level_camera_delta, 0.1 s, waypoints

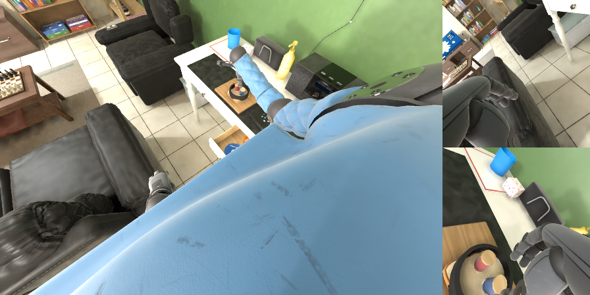R 116 562 672, 11 99 -5, 39 0 92, 44, tips 17 17 123, 26 77 124, 6 77 125, -13 40 67. L -199 591 117, 0 100 0, 60 0 -80, 96, tips 17 13 122, 29 -106 123, 6 -107 125, -18 -107 121. Camera 1453, 0 90 44, 100 0 0

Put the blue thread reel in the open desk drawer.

R506547498500500500501t500500500i500500500m500500500r500500499 L500500500500500500500
